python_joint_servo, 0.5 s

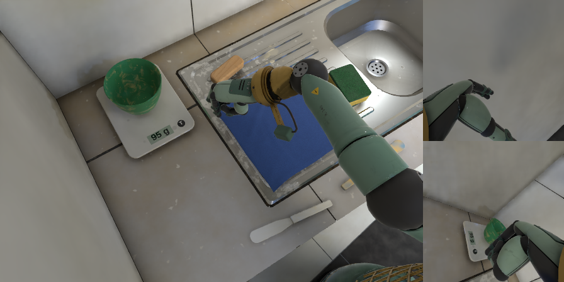R joints 136 33 -91 77 -82 57 102, 265 -630 944, 18 -16 -97, 64 -73 24, 0, tips 18 37 67, 15 39 104, 5 36 62. L joints 137 -11 81 40 104 91 -129, 438 -48 1078, 0 0 -100, -100 0 0, 81, tips 13 10 103, 18 -89 104, 3 -89 105. Torso joints 561. Camera 436 -352 1519, -20 -37 -91, -86 52 -2
right.servo_j([2.373, 0.572, -1.588, 1.343, -1.429, 0.990, 1.780])
right.gripper.move(0.000)
right.move_thumb(0.018, 0.037, 0.067)
right.move_index(0.015, 0.039, 0.104)
right.move_middle(0.005, 0.036, 0.062)
left.servo_j([2.395, -0.195, 1.421, 0.703, 1.823, 1.584, -2.253])
left.gripper.move(0.081)
left.move_thumb(0.013, 0.010, 0.103)
left.move_index(0.018, -0.089, 0.104)
left.move_middle(0.003, -0.089, 0.105)
torso.move(0.561)

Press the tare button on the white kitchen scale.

right.servo_j([2.144, 0.699, -1.400, 1.099, -1.327, 0.680, 2.040])
right.move_index(0.014, 0.039, 0.104)
left.servo_j([2.396, -0.193, 1.421, 0.705, 1.823, 1.585, -2.252])
